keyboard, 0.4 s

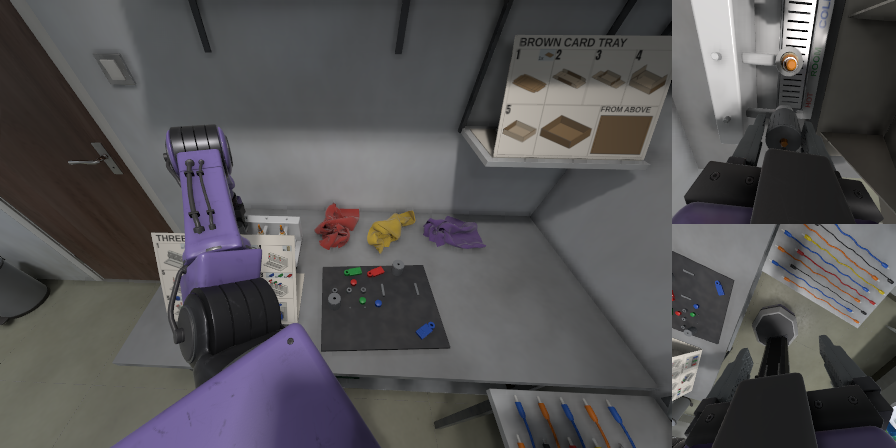R 371 290 -5, 0 100 0, 60 0 -80, 94. L -358 642 607, 0 100 0, -15 0 -99, 51. Base. Head 53 45. Camera 783, 0 71 70, 100 0 0

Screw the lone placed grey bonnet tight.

L> d1 r2 q47
